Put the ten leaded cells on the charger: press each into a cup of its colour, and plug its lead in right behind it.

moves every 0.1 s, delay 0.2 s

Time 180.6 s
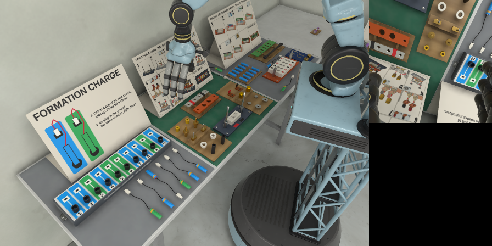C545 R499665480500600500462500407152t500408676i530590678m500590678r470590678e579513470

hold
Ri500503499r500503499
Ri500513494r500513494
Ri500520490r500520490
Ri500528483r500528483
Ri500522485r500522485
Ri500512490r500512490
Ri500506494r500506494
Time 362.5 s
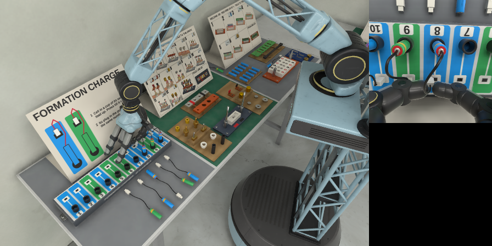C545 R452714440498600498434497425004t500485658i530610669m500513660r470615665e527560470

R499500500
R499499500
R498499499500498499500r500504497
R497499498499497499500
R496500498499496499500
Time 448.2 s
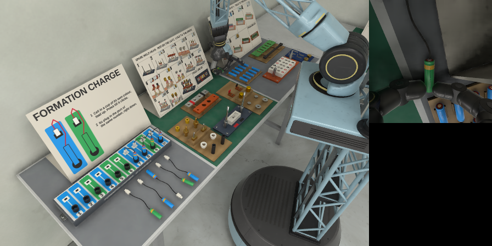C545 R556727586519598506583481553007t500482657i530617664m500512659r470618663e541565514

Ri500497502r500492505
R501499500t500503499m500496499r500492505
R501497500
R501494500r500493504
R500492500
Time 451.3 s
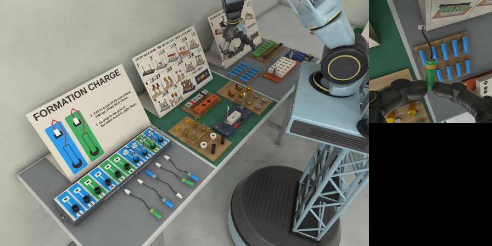C545 R570691575519598505584481551006t500483658i530609669m500513660r470600674e556535495

R525496488497504499500
R526499489497504498500
R528501489497504498500
R529500489496504499500
R530501489496504499500
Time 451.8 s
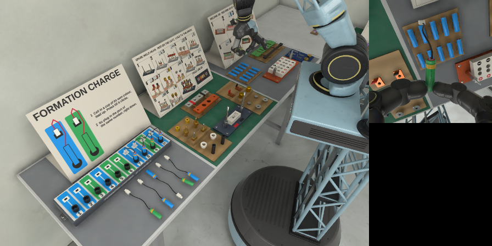C545 R583687568521598500586481547006t500483658i530609669m500513660r470600674e561530495

R528501489496504499500
R528502488496504498500
R528503490497504498500
R528508491497504499500
R526512491498503499500
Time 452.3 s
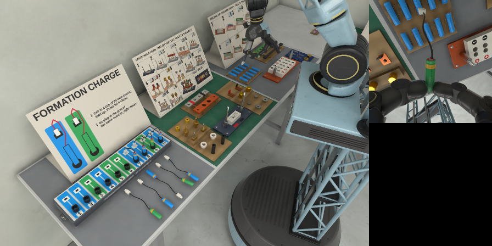C545 R598688562522597492589483541006t500483658i530609669m500513660r470600674e566529499

R522517492498503499500
R518520492
R517521492499502499500
R516522491
R514523489
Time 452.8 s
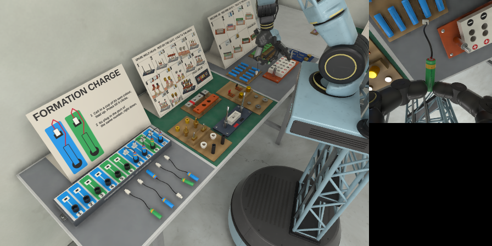C545 R610696557523596487591483537006t500483658i530609669m500513660r470600674e567534509

R511525488502500501500
R509525486503500502500
R508525484504500502500
R506524484505500502500
R505523485506500502500
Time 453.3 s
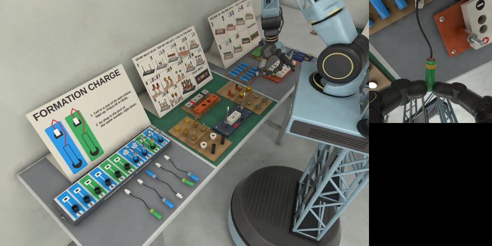C545 R617710551522597489592483536006t500483658i530609669m500513660r470600674e572538521

R505518488506500502500
R504514490505500502500
R504512492504500502500
R504512492504500502500
R503511493504500502500
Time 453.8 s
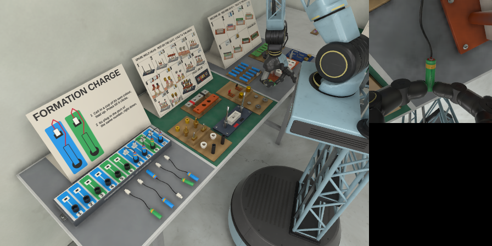C545 R619720544520598498592482535006t500483658i530609669m500513660r470600674e586540533

R501508494504500502500
R500504497503501502500
R500501498
R500500499500500501500
hold
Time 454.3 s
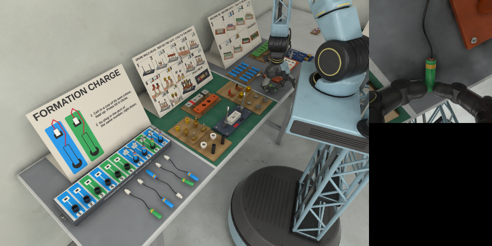C545 R620725542517598504593482533006t500483658i530609669m500513660r470600674e599541542

hold
R500502500e507502505
R500504500501500501500e511504508
R500506501e510506509
R500505500501500501500e508506508
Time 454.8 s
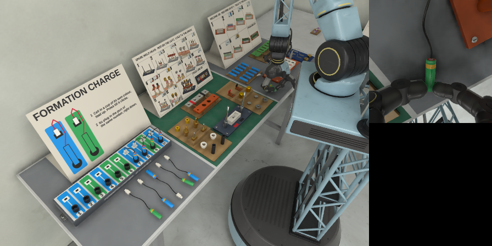C545 R620726542517598505593483533006t500483658i530609669m500513660r470600674e602542543

R500503500e506503505
Re503501502
Re501501501
Re501501501
Re501501501
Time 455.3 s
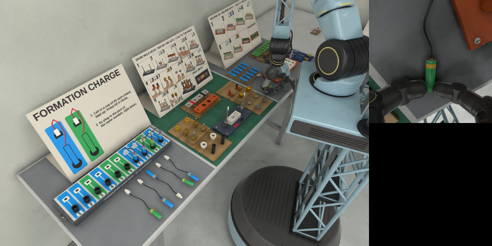C545 R620727542516599506593483533006t500483658i530609669m500513660r470600674e604543545

hold
hold
Rt500502498m500497499
Rt500501500i500501500m500499500
Rt500499500m500501500
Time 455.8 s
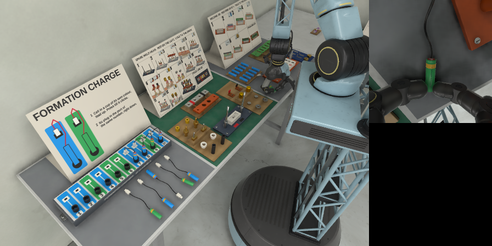C545 R620727542516599506593483533006t500483658i530609669m500513660r470600674e604543545

hold
Rt500498500m500501500
Rt500498500i500499501m500502500
Rt500495500m500505500
Ri500499501m500506500
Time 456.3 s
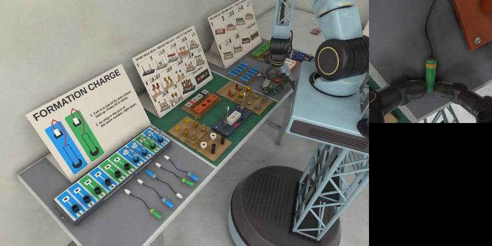C545 R620727542516599506593483533008t500482658i530610669m500514660r470600674e604543546

Rt500497500i500502499r500503498
Ri500508494m500502500r500513492
Ri500511492r500516490
Rr500516490
Rr500512491
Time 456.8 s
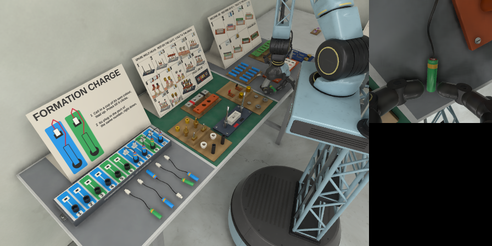C545 R620727542516599506593483533018t500478658i530614666m500520660r470610668e604543546

Ri500506494r500508493
Ri500505495r500505495
hold
Rr500502498
hold
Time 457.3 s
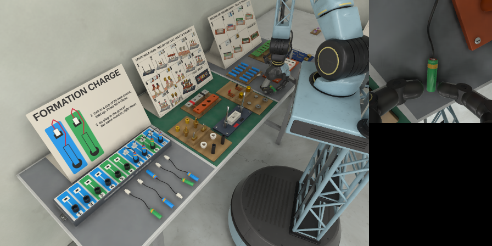C545 R620727542516599506593483533018t500478658i530623658m500520660r470623658e604543546

Ri500501500
R499500502
R498499507499500503500
R498498511498500506500
R499498513497500507500
R499499513497500507500
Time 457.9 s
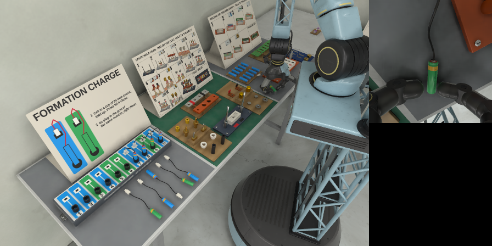C545 R619727543513599505593486533018t500478658i530625657m500520660r470624657e609542546

R498500512497500507500
R498501510498500507500
R498502508499501505500
R498503504
R499502502500500501500
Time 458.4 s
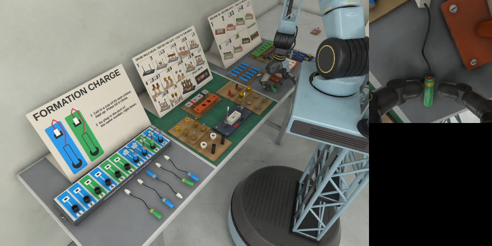C545 R618727550501600500594499533018t500478658i530625657m500520660r470624657e623542549

hold
R500499500
hold
hold
Rt500501500m500499500
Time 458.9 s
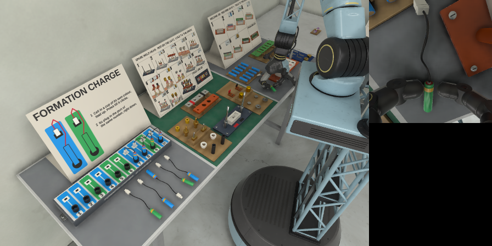C545 R618727550500600500594500533018t500478658i530625657m500520660r470624657e624543549

Rt500504500m500496500
Rt500505500m500495500
Rm500495500
Rt500504500m500495500
Rt500503500m500495500
Rt500499499m500499499
Rt500500498i500498502m500497497r500498502
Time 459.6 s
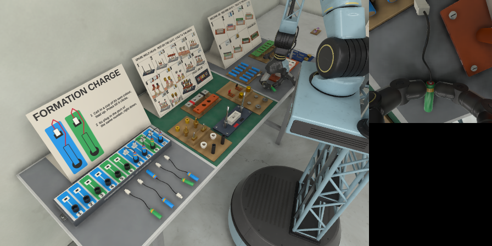C545 R618727550500600500594500533008t500483658i530625657m500514661r470624657e624542549

Rt500501498i500493506m500496497r500495504
Rt500503499i500492507m500495498r500493506
Ri500492507m500496499r500492506
Ri500492506r500492506
Rt500503499r500492506
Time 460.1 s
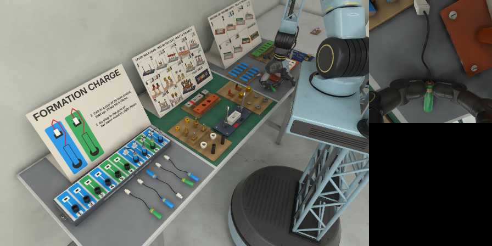C545 R618727550500600500594500533007t500483657i530618663m500513659r470618662e624543549

Rm500496498r500492505
R499498500i500494504r500492505
R499494499i500494504r500492505
R500492499i500494504
R501491500i500495503r500495503
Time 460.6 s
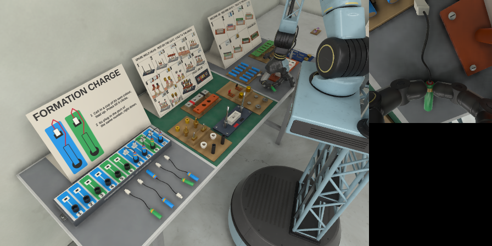C545 R618726550500600501594499533006t500483658i530610668m500513660r470608669e623541548

R501491501r500495503
R500491500i500497502r500495503
R500493499i500497502
R500497500
Ri500499500
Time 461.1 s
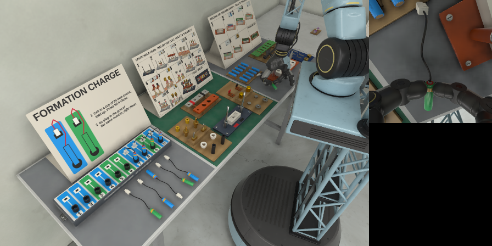C545 R618722550500600500594500533006t500483658i530605672m500513660r470601673e622537544

hold
hold
R499494502501500500500i500497501
R498485504502501500500
R495472508505502500500
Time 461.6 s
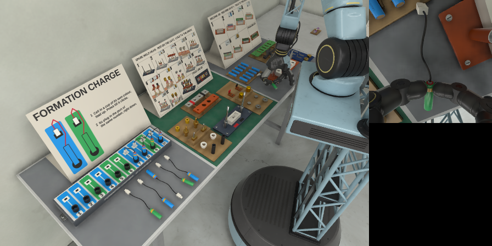C545 R618721551500600501594500533006t500483658i530603672m500513660r470600673e622536543

R490459512508502501500
R485454515510501502500
R480456514511500502500
R473460516510499502500
R467463516509498502500
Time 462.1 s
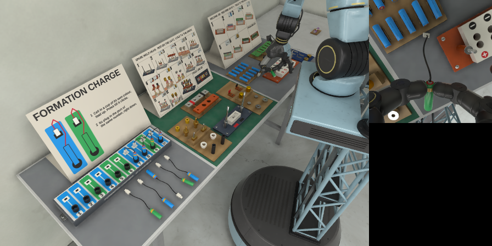C545 R612701557498599516595497531006t500483658i530600673m500513660r470600673e619519522

R461468516509497503500
R457474515508496503500
R455480512507495503500
R451485506506494503500
R451488501505494503500
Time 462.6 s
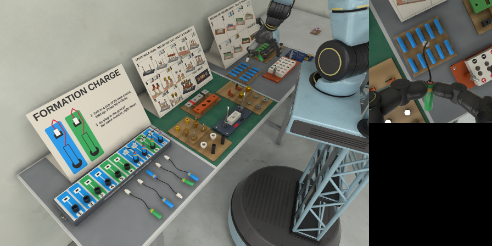C545 R591685566492595530593497536006t500483658i530600673m500513660r470600673e611512505

R451489499504494503500
R450490496504494503500
R451491491504494503500
R452492486504494503500
R453493480504494503500
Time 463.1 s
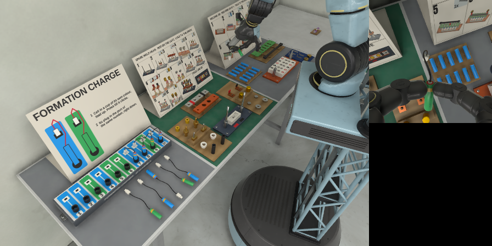C545 R564679565484592536589497546006t500483658i530600673m500513660r470600673e601511497

R455493475504494503500
R458494470503494503500
R460495467503494503500
R460496465503495502500
R461496463503494502500
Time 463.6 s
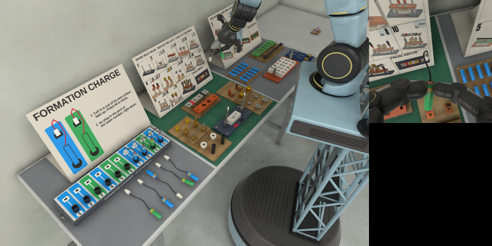C545 R540676551476588540584498555006t500483658i530600673m500513660r470600673e594511490

R463497462503494503500
R467497463504494503500e492501491
R468497463504494502500e491502489
R467497460504494502500e488502487
R468498458504494503500e486503486
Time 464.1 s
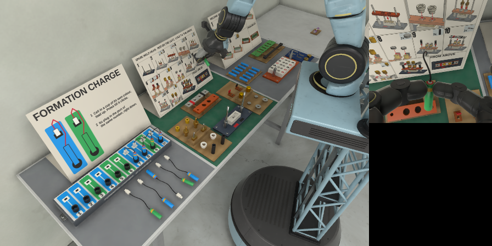C545 R521674531468585543577497563006t500483658i530600673m500513660r470600673e588511482

R469499458505494503500e484504486
R470500458505494503500
R470501457505495503500
R472501457505495503500
R473502456506495503500
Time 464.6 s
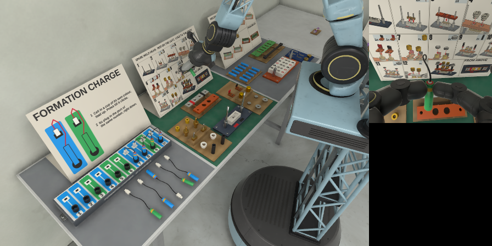C545 R504674509460579546571494570006t500483658i530600673m500513660r470600673e578514474

R474502456506495504500
R474502455506495504500
R474500455507496504500
R474500454507496505500
R474501454507496506500
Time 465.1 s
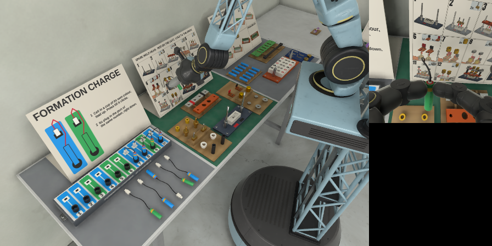C545 R489674486452571551565490575006t500483658i530600673m500513660r470600673e566519464

R474501454507497506500
R475501453507497506500
R476502453507498507500
R477502454507499508500
R477502453508499509500
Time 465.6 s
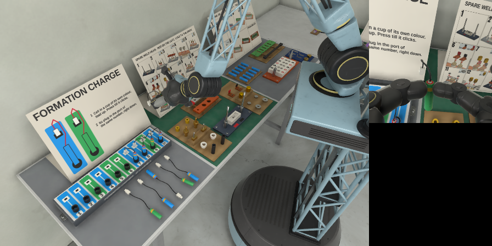C545 R475675461442558557562487577006t500483658i530600673m500513660r470600673e553529449

R477502452508500510500
R477503453508501511500
R477504454508503512500
R477504455508504513500
R478505456509506514500
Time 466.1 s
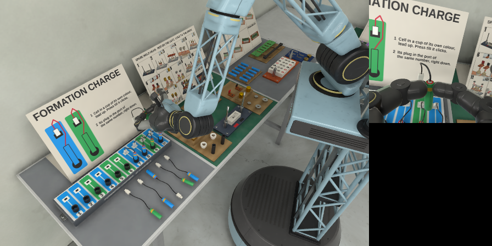C545 R463676436435539565566487574006t500483658i530600673m500513660r470600673e541545429

R479510461509507514500
R481517467508508514500
R484525474507508513500e488560454
R488532480507508512500e497561446
R490534483506507510500e503560446
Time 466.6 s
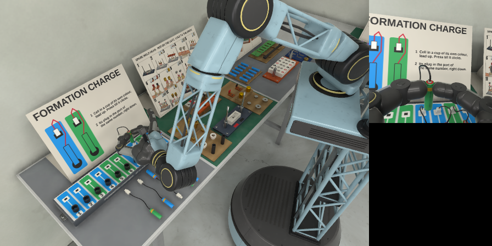C545 R452682417439513578578494562006t500483658i530600673m500513660r470600673e531572406

R492528487504506508500e502550463
R495519493503504505500
R498509498
R500503499500500501500
hold
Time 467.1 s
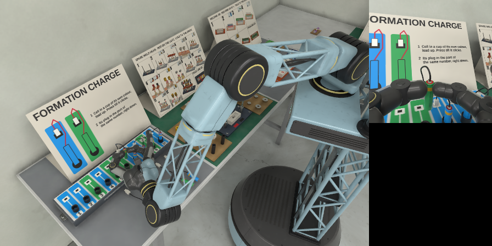C545 R449695411446500584584499554006t500483658i530600673m500513660r470600673e531595390

hold
hold
hold
R499499501
hold
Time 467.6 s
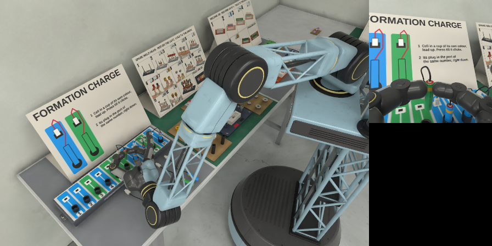C545 R449695411446500584584500554006t500483658i530600673m500513660r470600673e531595390

hold
hold
R500502500
R500506501500499500500
R500510501501498500500
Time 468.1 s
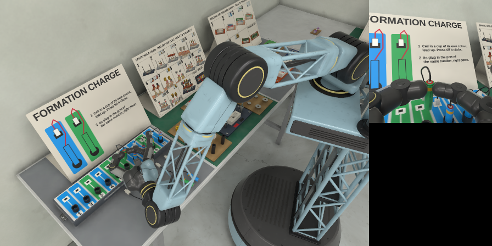C545 R448695411446500584584500554006t500483658i530600673m500513660r470600673e531595390

R500512501501498500500
R499512501500498500500
R499512502
R499511502500499499500
R500510500
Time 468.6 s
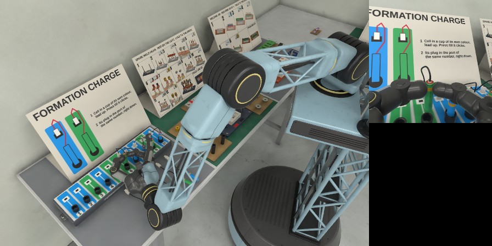C545 R448701412444500583583500556006t500483658i530600673m500513660r470600673e530600389

R500507500
R500505500
hold
hold
hold
